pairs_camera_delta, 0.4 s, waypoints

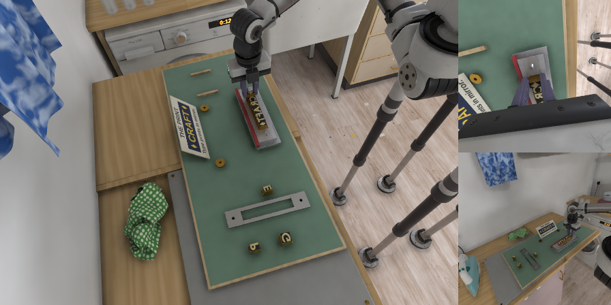R 62 -183 932, 8 53 84, 96 -26 7, 23. Base. Camera 1624, -8 -53 -84

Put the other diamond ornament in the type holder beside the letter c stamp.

position x=+2 y=+3 z=+5 rotation rx=-0.1 ry=+0.0 rz=+0.0 grip=-4 | base forward=+0 left=+0 turn_left=+0.0
